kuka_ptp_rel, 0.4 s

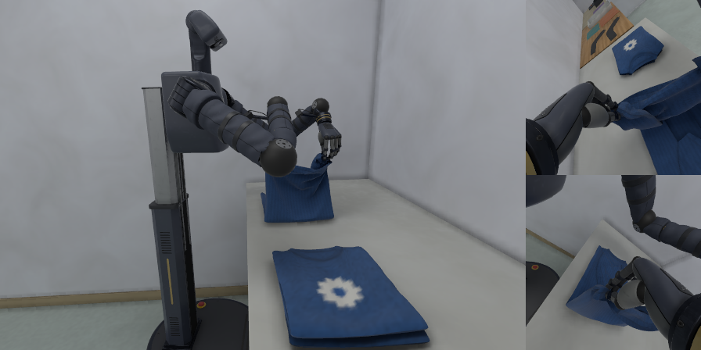R joints 57 29 -64 133 72 -78 2, 307 18 261, 1 0 -100, -3 100 0, 0, tips 15 35 124, 22 50 126, 5 51 127, -12 47 122, -27 49 109. L joints 50 23 -38 100 70 -89 -23, 516 48 262, -1 0 -100, -24 97 0, 0, tips 16 -43 125, 22 -56 127, 1 -51 126, -13 -47 122, -28 -49 109. Torso joints 802. Base. Camera 319 -1051 447, -5 97 -23, 100 5 -2

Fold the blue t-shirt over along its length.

R: PTP_REL {A1 -1.37, A2 4.58, A3 1.73, A4 2.94, A5 -0.31, A6 0.50, A7 2.29}
L: PTP_REL {A1 2.37, A2 -4.76, A3 -2.79, A4 -3.88, A5 -0.52, A6 0.30, A7 -2.05}
SET_base({forward 0.1, left 0.0, turn_left 4.04})
